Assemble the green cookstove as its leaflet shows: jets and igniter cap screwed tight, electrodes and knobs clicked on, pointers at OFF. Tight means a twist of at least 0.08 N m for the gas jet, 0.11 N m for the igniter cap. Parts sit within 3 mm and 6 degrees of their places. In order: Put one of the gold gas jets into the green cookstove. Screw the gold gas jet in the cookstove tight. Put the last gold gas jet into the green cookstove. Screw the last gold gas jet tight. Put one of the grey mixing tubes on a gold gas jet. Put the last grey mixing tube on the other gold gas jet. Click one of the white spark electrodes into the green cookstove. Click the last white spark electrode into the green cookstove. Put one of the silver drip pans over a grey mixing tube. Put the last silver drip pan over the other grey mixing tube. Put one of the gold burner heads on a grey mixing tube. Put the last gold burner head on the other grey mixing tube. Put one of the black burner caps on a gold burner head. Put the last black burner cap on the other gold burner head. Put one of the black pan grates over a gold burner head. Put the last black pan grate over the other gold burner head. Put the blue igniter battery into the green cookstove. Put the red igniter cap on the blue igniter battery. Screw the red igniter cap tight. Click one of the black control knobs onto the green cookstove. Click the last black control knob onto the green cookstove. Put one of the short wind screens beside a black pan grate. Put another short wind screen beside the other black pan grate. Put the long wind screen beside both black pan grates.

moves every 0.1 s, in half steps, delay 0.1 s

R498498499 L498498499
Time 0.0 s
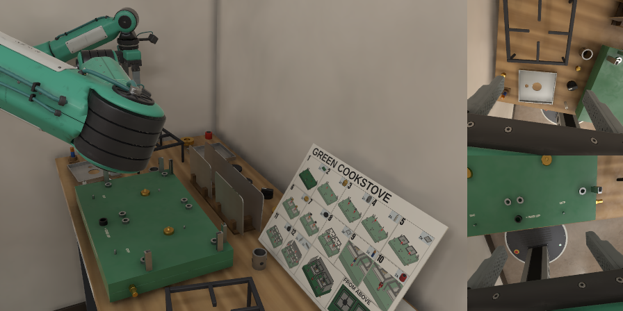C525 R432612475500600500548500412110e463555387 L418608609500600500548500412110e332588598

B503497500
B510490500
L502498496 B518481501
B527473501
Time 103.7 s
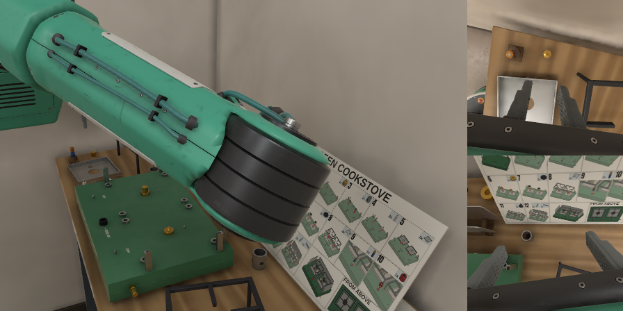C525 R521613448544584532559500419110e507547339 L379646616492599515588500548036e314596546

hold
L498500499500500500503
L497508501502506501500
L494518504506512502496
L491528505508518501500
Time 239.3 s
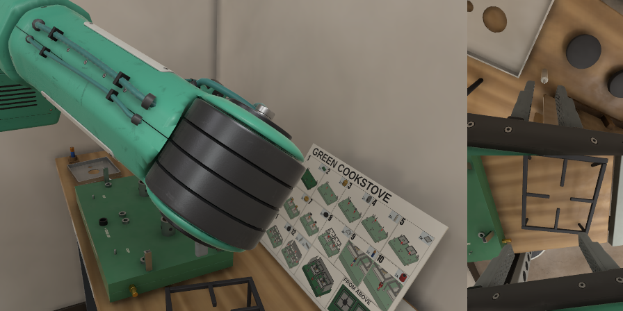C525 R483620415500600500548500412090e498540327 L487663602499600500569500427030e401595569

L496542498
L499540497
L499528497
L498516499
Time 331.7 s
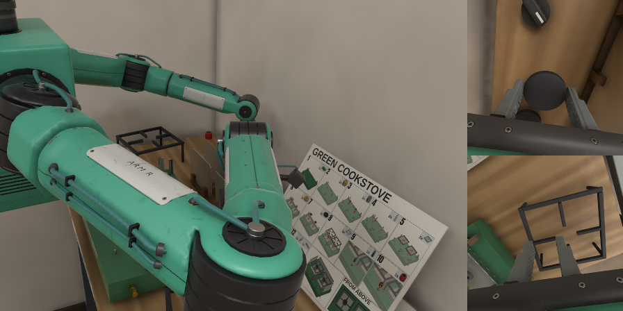C525 R507629423500600500515500401030e503569330 L514664575500600500412500452057e424589587

L497410501e500460511
L496414500e500462511
L491416490500498500500
L483424473500496500500
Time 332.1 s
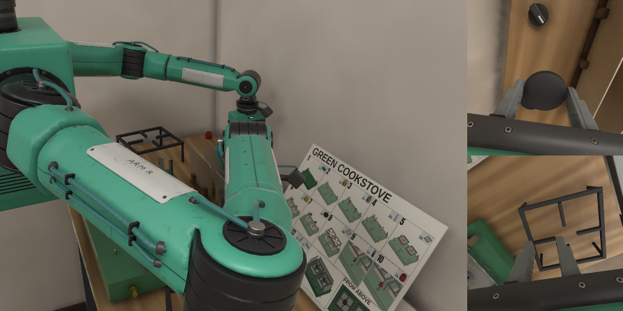C525 R507630423500600500515500401030e503569330 L514645575500600500412500452057e422580590

L470448453500492500500
L459474433500486500500
L457490423500486500500
L458494421500486500500e497502501
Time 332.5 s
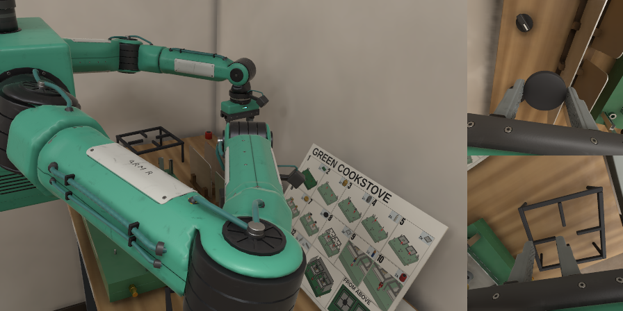C525 R507629423500600500515500401030e503569330 L507635563501600500416501445057e419577593

L459496422499486502500e503502497
L460496420497486501500e506506496
L458496421498486499500
L454496424500488500500
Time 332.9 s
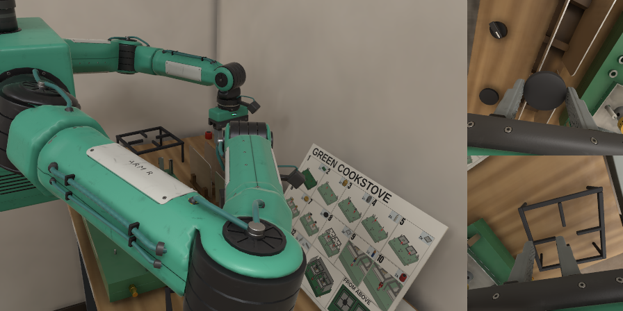C525 R507630423500600500515500401030e503569330 L499635545500600500422500437057e418577593

L454496424499488502500
L455498422499486502500
L455500422500486500500
L456504425500488500500
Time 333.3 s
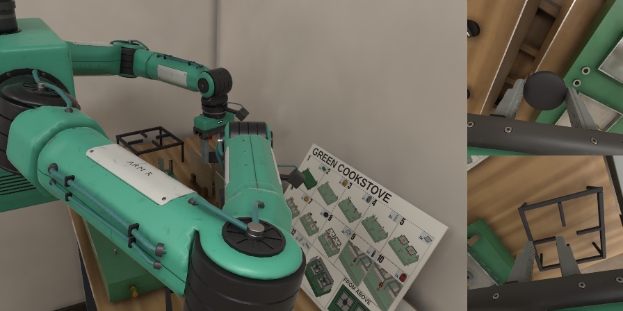C525 R507629423500600500515500401030e503569330 L489634528500600501429501429057e420580592

L455506422498488499500
L455504422498488499500e526512479
L454504424499488502500
L455502427499490502500
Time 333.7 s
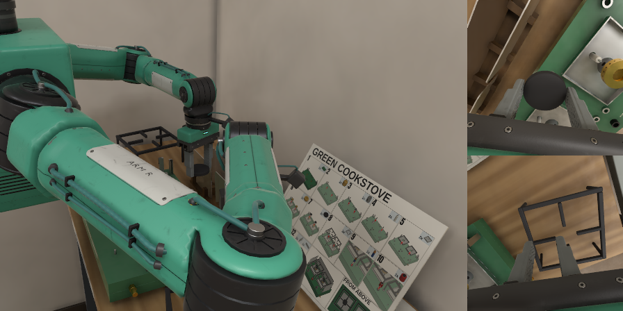C525 R507629423500600500515500401030e503569330 L480635511501600500437501423057e425583588

L453506428500490500500
L449506426500488500500
L450506424500488500500
L454508428498490499500
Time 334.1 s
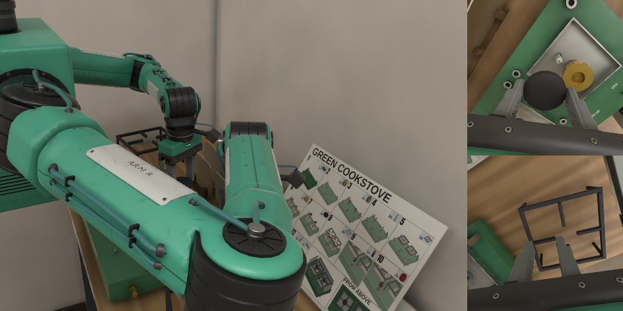C525 R508629422500600500515500401030e503569330 L470637494500600501444501417057e432587580

L464520446498494499500
L476532464500496500500
L487534484
L494528498
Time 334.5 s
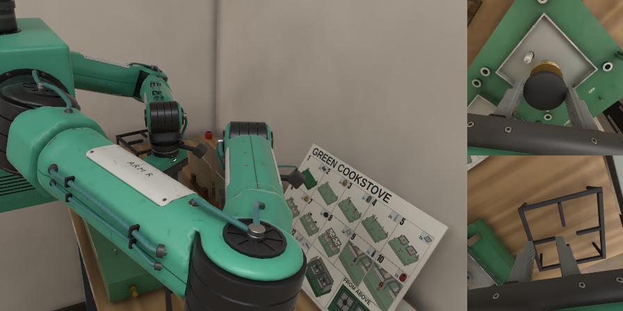C525 R508629422500600500515500401030e503569330 L463643483500600501447501415057e438594573

L499514502
L497504501
hold
hold
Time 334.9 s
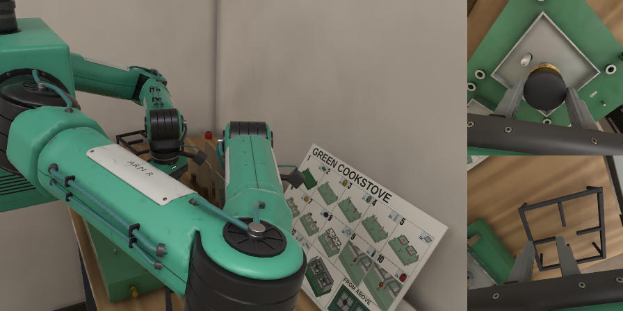C525 R508629423500600500515500401030e503569330 L463646483500600500448501415057e437596572

hold
L497502501
L497506501
L497508501
L497506501
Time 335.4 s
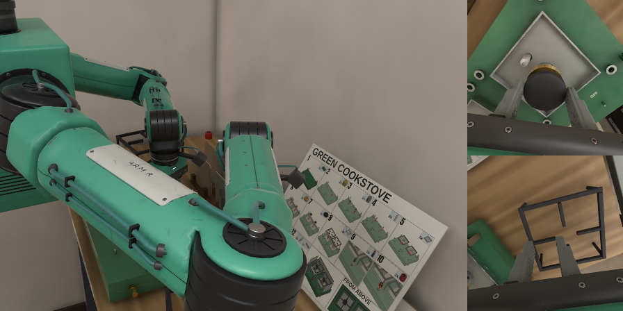C525 R508629422500600500515500401030e503569330 L463647483500600500447501415057e437596572

L497504501
L497502501
L497502501
L497502501
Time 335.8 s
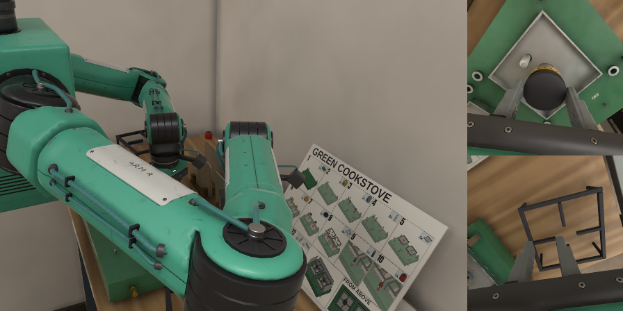C525 R508629422500600500515500401030e503569330 L463648483500600501447501415057e437597572

L497502501
L497502501
L496502500
L496502500
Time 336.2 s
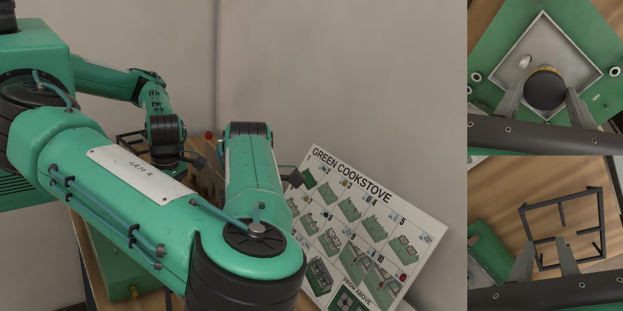C525 R508629422500600500515500401030e503569330 L463649484500600501447501415057e436598572

L497502501
hold
L497502501
L498502499
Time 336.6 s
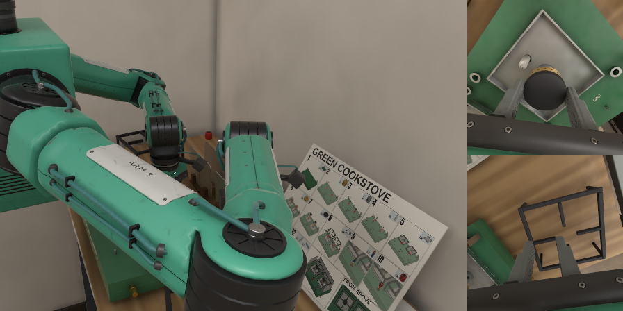C525 R508629422500600500515500401030e503569330 L463650484500600500447501415057e436598572

L498502499
L497502501500498500500
L497498501500500500500
hold
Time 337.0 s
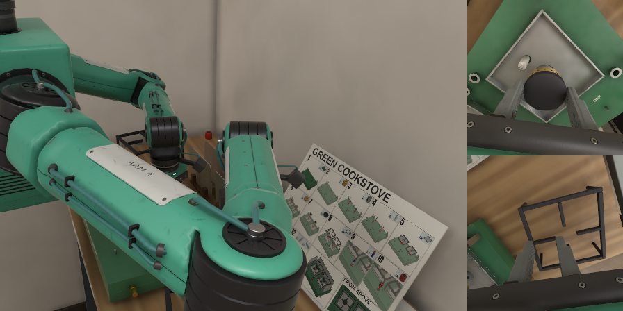C525 R507629422500600500515500401030e503569330 L463650483500600500448500415057e436598572

hold
hold
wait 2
L497498501500498500519
hold
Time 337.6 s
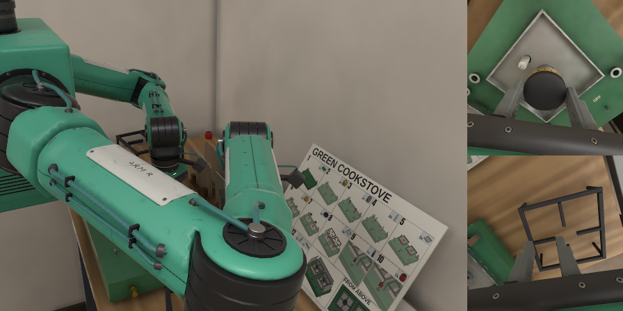C525 R508629422500600500515500401030e503569330 L463650483500600500447500415057e436598572

hold
hold
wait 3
L497480501
L499458502
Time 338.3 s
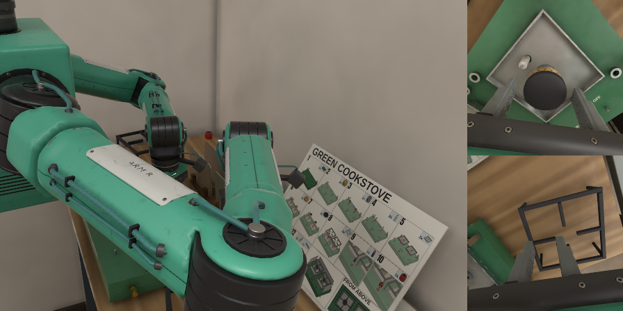C525 R508629422500600500515500401030e503569330 L463650483500600500448500414076e436598572

L501440509
L504436521500502500500
L514454549500504500500
L522476575500506500500
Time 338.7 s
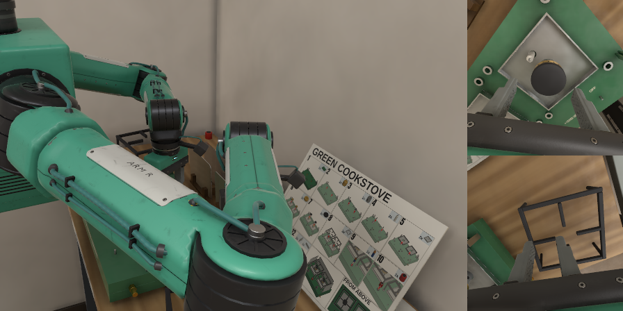C525 R508629422500600500515500401030e503569330 L464639486500600500448500415076e437592574

L527490583500506500500
L527494583500504500500
L528494582500504500500
L529494584500506500500
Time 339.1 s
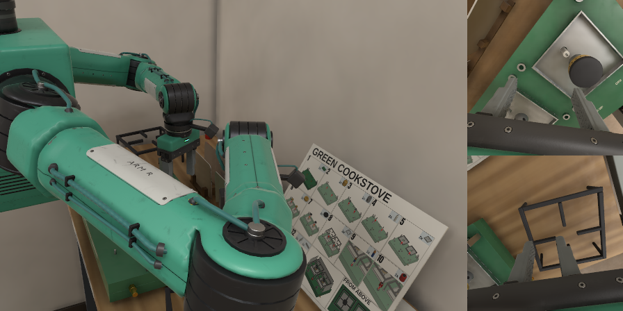C525 R507629423500600500515500401030e503569330 L470636503500600500444500417076e427587585

L530496587500506500500
L530498589501506498500
L530498589501506498500
L528498588500504500500e466480523
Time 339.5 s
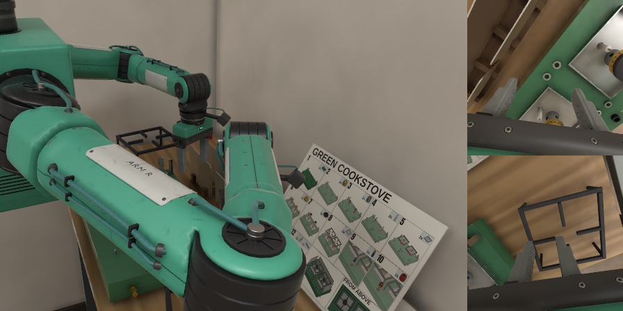C525 R508629422500600500515500401030e503569330 L477635522500600500440500420076e417583592

L527498583500504500500
L526496581501506498500
L527496583501506498500
L527496585500504500500
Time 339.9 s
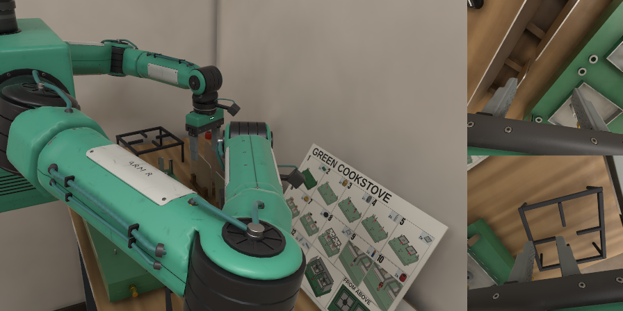C525 R507629423500600500515500401030e503569330 L484635540500600500437500422076e410580597

L527496585500504500500
L527496583501506498500
L529496584501506498500
L529496584503506499500
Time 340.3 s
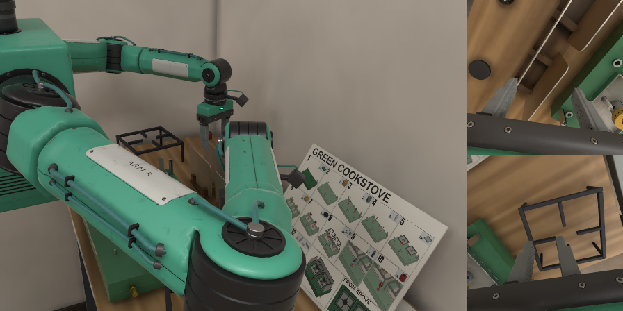C525 R507629423500600500515500401030e503569330 L491634559500600499434499425076e406578599

L527496583503506499500e507486499
L527494583500504500500
L527496585500504500500
L527500583501506498500
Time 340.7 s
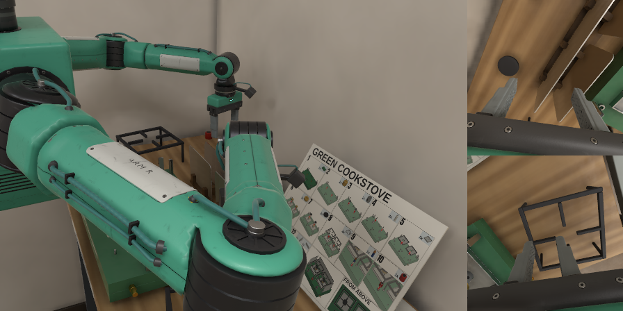C525 R507629423500600500515500401030e503569330 L498634578500600499431499428076e406576599

L528508582501506498500
L526522576500506500500
L519548552
L512570529503500499500
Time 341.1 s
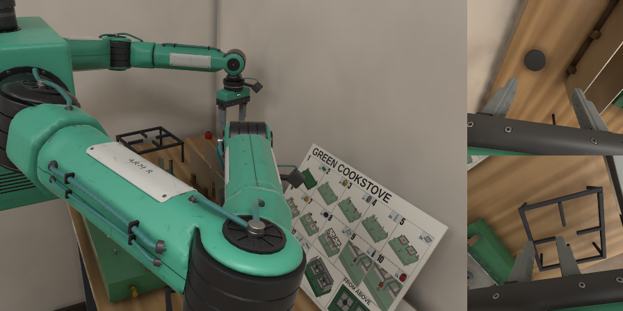C525 R507629423500600500515500401030e503569330 L504636596500600499428499431076e411576597

L505584513503500499500e517532486
L500584504
L498572499
L499562497
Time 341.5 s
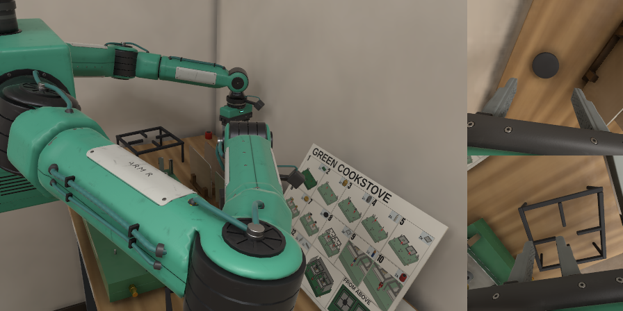C525 R507629423500600500515500401030e503570330 L506653601500600499427499431076e414583594

L497548497
L497532497
L498514499
L498504499
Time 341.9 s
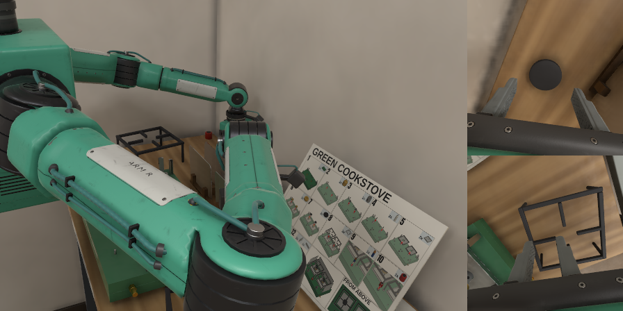C525 R507629423500600500515500401030e503569330 L506665600500600499427499431076e415589592

hold
hold
L496506498
L496518500
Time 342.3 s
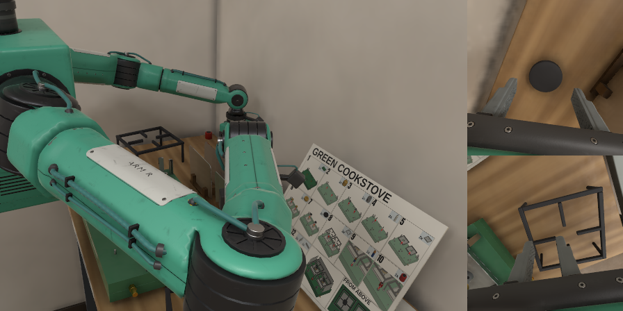C525 R507629423500600500515500401030e503569330 L506666600500600500428500431076e415589592

L497530501
L497534501
L496538498
L497538497501500498500
